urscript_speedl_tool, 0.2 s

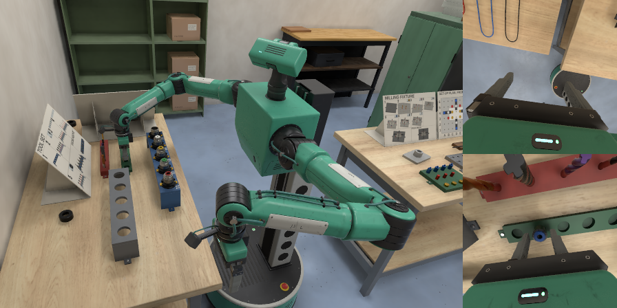R -454 912 1278, 1 100 0, -34 1 94, 44. L 43 654 475, 0 100 0, -34 0 94, 110. Base. Camera 960, 5 56 83, 100 -9 0

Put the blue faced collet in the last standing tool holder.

speedl(in_tool([-0.001, 0.000, -0.001, 0.00, 0.00, 0.00]), a=5) # right
rq_move(246) # right
speedl(in_tool([0.000, 0.000, 0.000, 0.00, 0.00, 0.00]), a=5) # left
rq_move(0) # left
set_base([0.000, 0.000, 0.00])
